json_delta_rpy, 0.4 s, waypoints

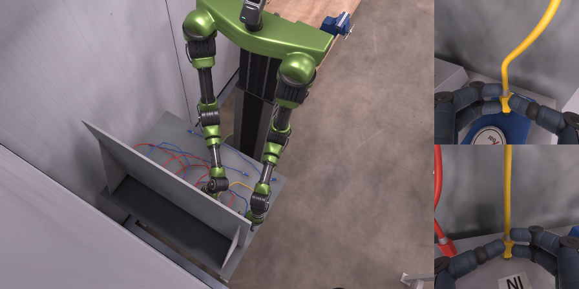R 544 96 923, 28 25 -92, -11 97 23, 4, tips 0 -10 126, 12 11 131, -12 12 131. L 544 278 923, 42 -44 -79, 16 90 -41, 5, tips 0 10 126, 12 -12 131, -12 -11 131. Base. Camera 880 403 2692, -34 -25 -91, -53 85 -3

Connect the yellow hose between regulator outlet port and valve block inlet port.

{"right": {"position": {"x": 6.4, "y": -0.6, "z": 2.3}, "rotation": {"roll": 0.1, "pitch": -0.1, "yaw": -0.1}, "grip": 0.00, "thumb": {"thumb_x": 0.0, "thumb_y": 17.0, "thumb_z": -12.0}, "index": {"index_x": 0.0, "index_y": -17.0, "index_z": -10.9}, "middle": {"middle_x": 0.0, "middle_y": -18.1, "middle_z": -12.1}}, "left": {"position": {"x": 3.3, "y": 0.2, "z": 0.9}, "rotation": {"roll": 0.0, "pitch": 0.1, "yaw": 0.3}, "grip": 0.00, "thumb": {"thumb_x": 0.0, "thumb_y": -17.5, "thumb_z": -12.6}, "index": {"index_x": 0.0, "index_y": 17.5, "index_z": -11.5}, "middle": {"middle_x": 0.0, "middle_y": 18.0, "middle_z": -11.5}}, "base": {"forward": 0.0, "left": 0.1, "turn_left": 0.0}}
